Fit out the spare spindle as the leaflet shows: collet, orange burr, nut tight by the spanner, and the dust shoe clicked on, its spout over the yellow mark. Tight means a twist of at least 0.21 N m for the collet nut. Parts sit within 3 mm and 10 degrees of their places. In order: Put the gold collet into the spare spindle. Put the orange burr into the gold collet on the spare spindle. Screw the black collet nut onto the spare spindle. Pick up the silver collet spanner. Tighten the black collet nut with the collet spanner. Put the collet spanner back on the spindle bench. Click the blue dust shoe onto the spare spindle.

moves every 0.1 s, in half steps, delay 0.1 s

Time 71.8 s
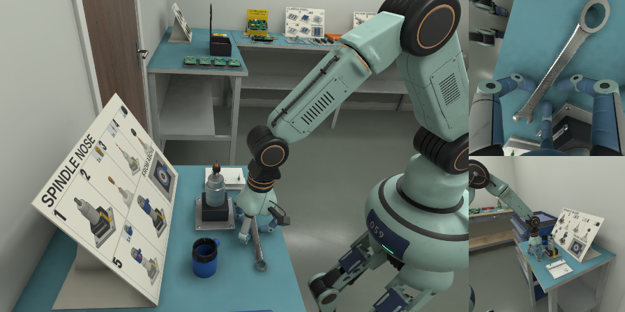C533 R520637380497600499400497491037t500473632i523513633m477513632e581512394

hold
Rt500504501i496498500m504498500
hold
Ri496498500m504498500
Rt500498500i496498500m504498500
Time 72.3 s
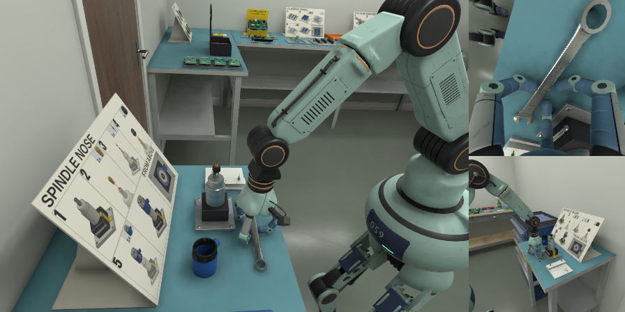C533 R520637380497600499400497491031t500476632i521512633m479512632e581512394

Ri496498500m504498500
Ri496497500m504497500
Rt500498501i496497500m504497500
R500502500i496498500m504498500
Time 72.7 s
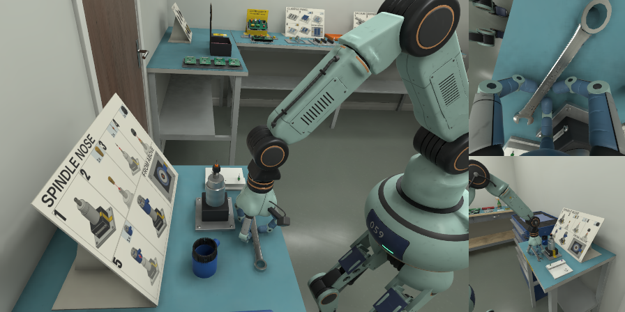C533 R519638380497600499400497491024t500476631i516509633m484509632e581512394

Ri496498500m504498500
Ri496498500m504498500
Ri496497500m504497500
Ri496497500m504497500
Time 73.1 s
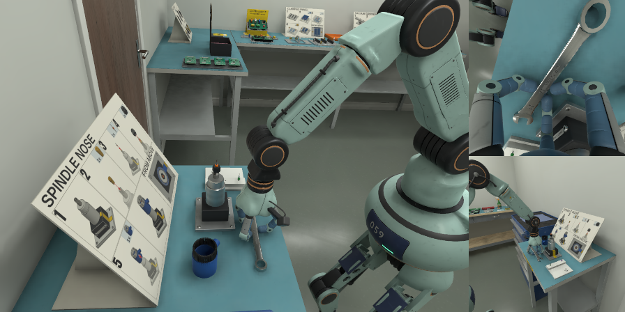C533 R519637380497600499400497491019t500475632i512507633m488507632e581513394

Ri496497500m504497500
Ri496497500m504497500
Ri495497500m504497500
Rm505497500
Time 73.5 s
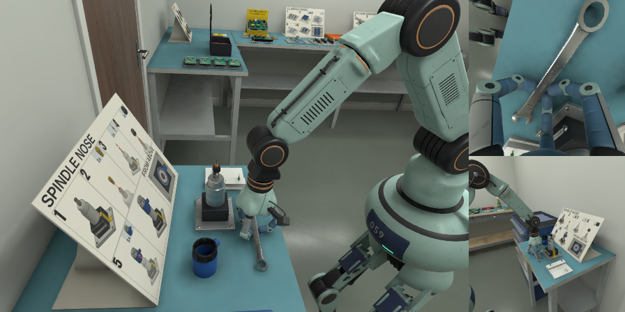C533 R519637380497600499400497491013t500474632i508505633m492505633e581512394

Rt500510496i491495492m509495492
Rt500518491i483490482m517490482
Rt500523487i477487474m522487474
Ri479487477m521487477
Rt500517491i482488481m518488481
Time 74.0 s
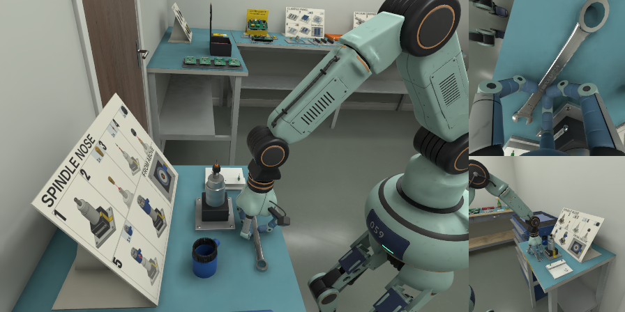C533 R520637380497600499400497491009t500477631i506504631m495504631e581512394

Rt500514493i484489485m515489485
Rt500512495i487491488m512491488
Rt500509496i490493491m509493491
Rt500506498i494495494m506495494
R498500501t500504499i497497497m503497497
R498492501t500503500m502497498
R500482500
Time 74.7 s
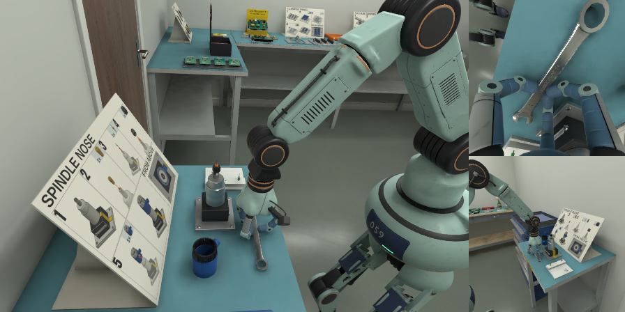C533 R520637380497600499400497491009t500477631i506505632m495505632e581512394

R500470500
R500456500i497497497
R500440500501500497500
R500430500
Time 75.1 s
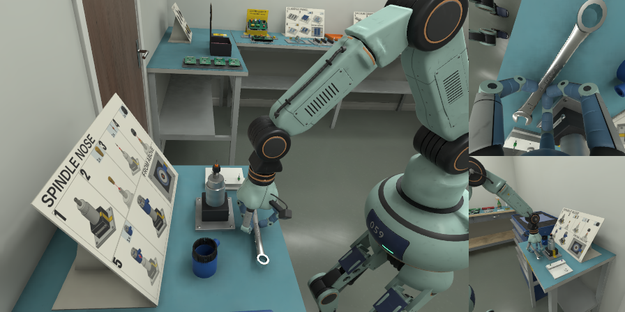C533 R519631380497600499400497491009t500477633i506504632m494504632e584509395

R500424500501500497500
R503430501500496496500
R503444503500490494500
R503458503502478493500
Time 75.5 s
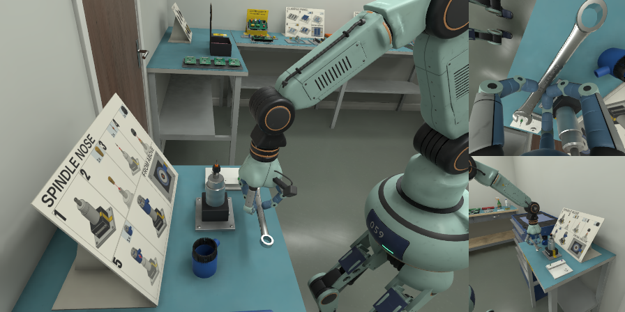C533 R520617380499600500400499490009t500477633i506504632m494504632e591504397

R503468503503462492500
R505476502503454490500
R506480504503452490500
R506484504505450490500
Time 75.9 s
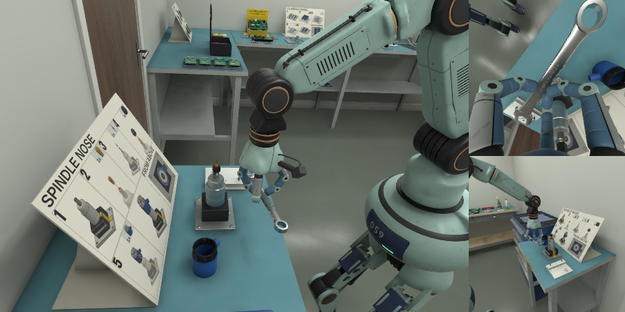C533 R521608381505600502407505465009t500477633i506504632m494504632e592503397

R508486503507450491500
R507490502508450493500
R505490502506452493500
R508488505506452493500
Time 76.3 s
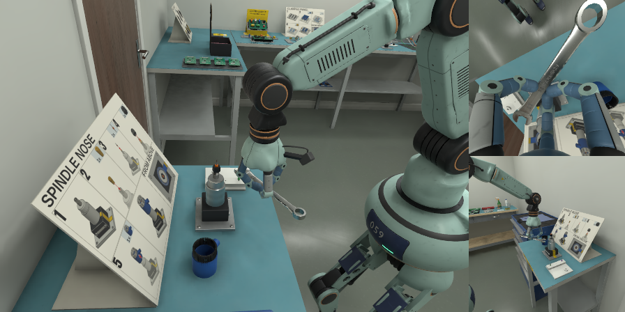C533 R522604382510599509427513433009t500477633i506504632m494504632e592504396

R514484508505452496500
R511482506502454499500
R500486506500462500500
R490494506500476500500
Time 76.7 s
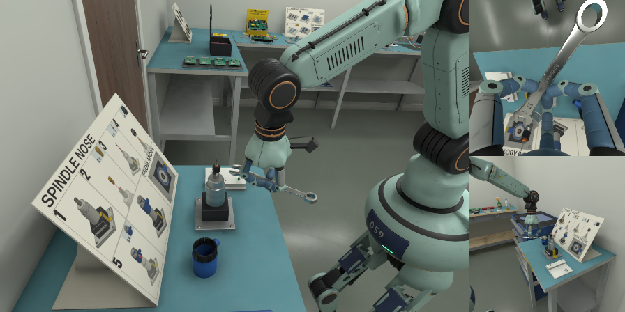C533 R524601383508599515456517412009t500477633i506504632m494504632e595502396

R480500504
R482502503
R492500501
hold
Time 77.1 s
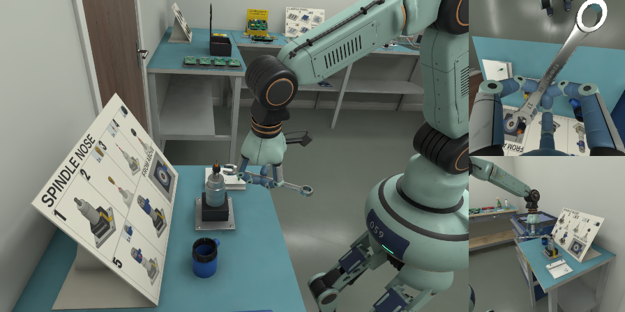C533 R521601384507599515466517407009t500477633i506504632m494504632e594503396

R502498499501500502500
hold
hold
R493498498497498499500
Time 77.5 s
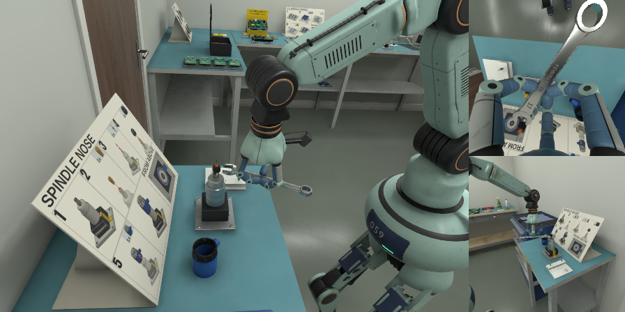C533 R521601384506599516466517407009t500477633i506504632m494504632e594503396

R487496499495498498500
hold
hold
hold
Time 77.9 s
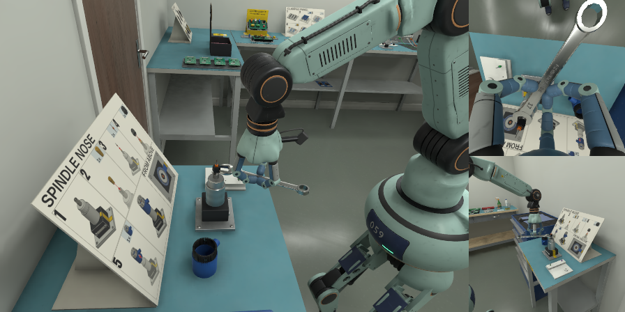C533 R519600384507599513467515407009t500477633i506504632m494504632e593503396

R500500500
hold
R496500500
R494500500
R494500500
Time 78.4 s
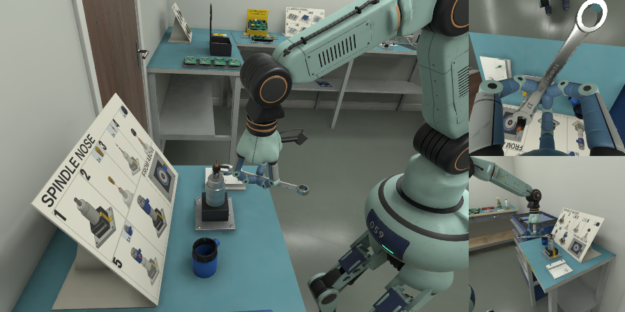C533 R519600384507599514467515407009t500477633i506504632m494504632e592504396

R494500500
hold
hold
hold
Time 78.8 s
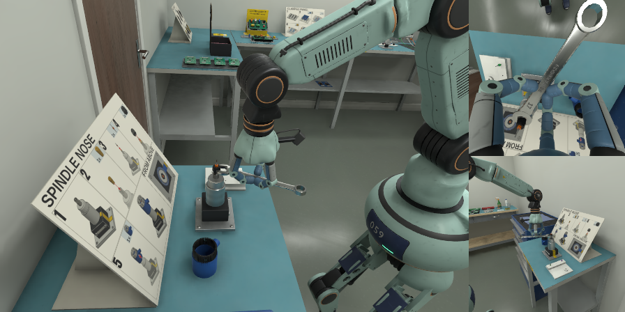C533 R518601384507599514467515407009t500477633i506504632m494504632e591504396

R492498501
R486498501
R484500502498500501500
R485500499494502502500
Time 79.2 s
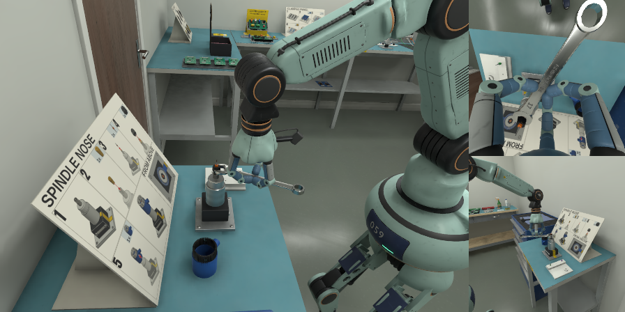C533 R516601384507599514467515407009t500477633i506504632m494504632e590505396

R489500494494510502500
R491498488495520504500
R486498480495532504500
R479498474494544502500
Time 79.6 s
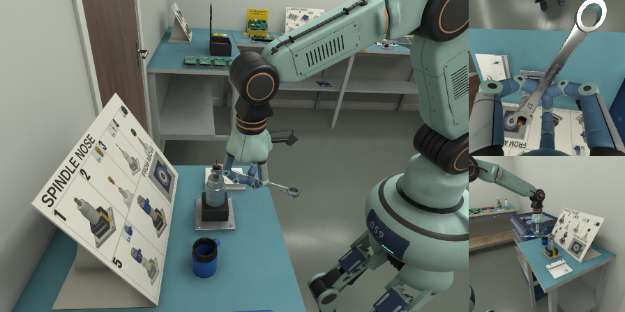C533 R514601383506599509459511409010t500477633i507504632m494504632e589506396

R475498473494548502500
R471498475495548504500
R470498477497550503500
R467500481498550501500
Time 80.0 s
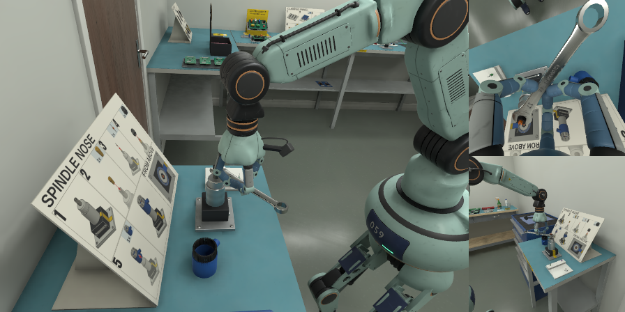C533 R509600377506600504430507429010t500477633i507504632m494505632e585509395

R466500483500550500500
R465500488500550500500
R463500493500548500500
R462498496498548501500
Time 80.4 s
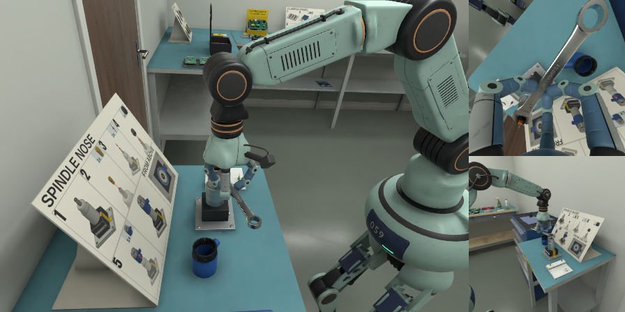C533 R502601373507600501408507461010t500477633i507505632m494505632e579515393

R461498500498550501500
R460500503500550500500
R462500506501548502500
R463498510501548502500
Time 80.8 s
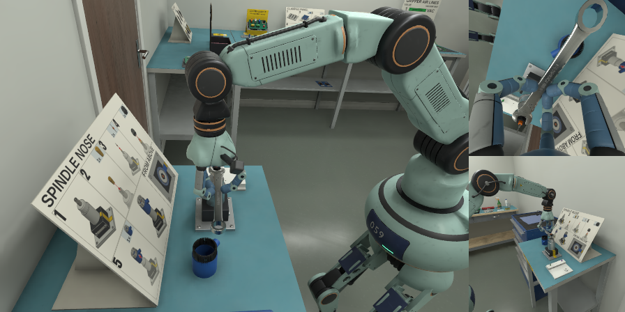C533 R494601372507600499400507497010t500476633i507504632m494504632e572521393

R472498511500538500500
R478500511500526500500
R484498508501518502500
R490498506501512502500
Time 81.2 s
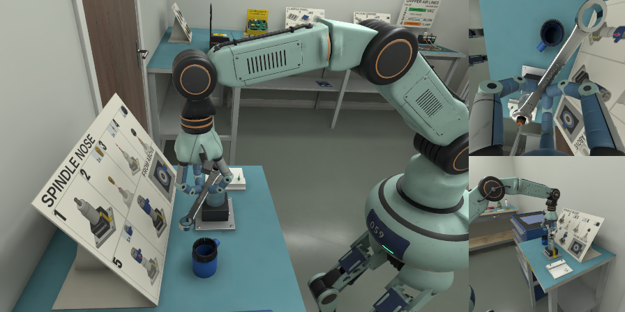C533 R488601374507600497404507526010t500476633i507504632m494504632e568526394

R493498505
hold
R497498503500500500500
hold
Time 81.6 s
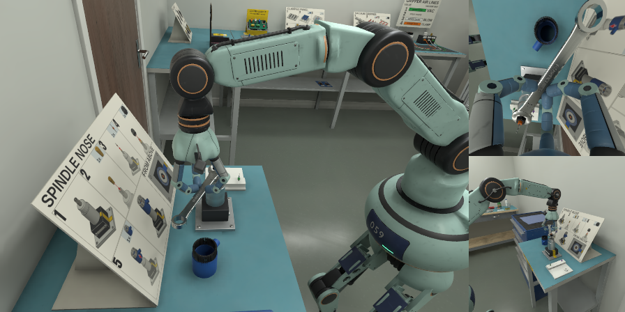C533 R487601374506600497405507532010t500476633i507504632m494504632e567527394

hold
R503498501501492502500
R507498497501488502500
R507498495500492500500
R502498495
